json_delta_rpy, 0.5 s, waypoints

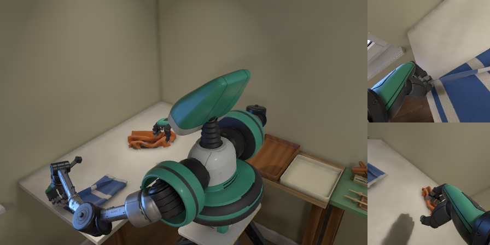R 475 -246 182, 22 0 -98, 98 0 22, 47, tips 15 16 125, 21 78 126, 4 78 125, -13 78 121, -28 80 109. L 632 231 38, -27 -4 -96, -96 -11 27, 0, tips 16 -45 123, 21 -59 128, 5 -49 122, -13 -47 122, -27 -49 109. Base. Camera -427 751 1072, 52 -68 -51, -80 -61 0

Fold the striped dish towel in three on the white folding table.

{"right": {"position": {"x": 0.0, "y": 0.1, "z": 0.0}, "thumb": {"thumb_x": 0.0, "thumb_y": -0.7, "thumb_z": -0.7}, "index": {"index_x": -0.2, "index_y": 0.4, "index_z": -0.4}, "middle": {"middle_x": 0.0, "middle_y": -0.7, "middle_z": -0.2}, "ring": {"ring_x": -0.2, "ring_y": -0.2, "ring_z": -0.2}, "little": {"little_x": 0.0, "little_y": 0.2, "little_z": 0.0}}, "left": {"position": {"x": 4.1, "y": 1.2, "z": -5.5}, "rotation": {"roll": -0.2, "pitch": 4.1, "yaw": 5.4}, "thumb": {"thumb_x": -0.5, "thumb_y": -2.4, "thumb_z": -0.9}, "index": {"index_x": 0.3, "index_y": -3.2, "index_z": 0.1}, "middle": {"middle_x": -0.3, "middle_y": 1.6, "middle_z": -1.6}, "ring": {"ring_x": 0.0, "ring_y": 0.1, "ring_z": 0.0}, "little": {"little_x": 0.1, "little_y": 0.0, "little_z": 0.0}}, "base": {"forward": 0.0, "left": -0.1, "turn_left": 0.0}}
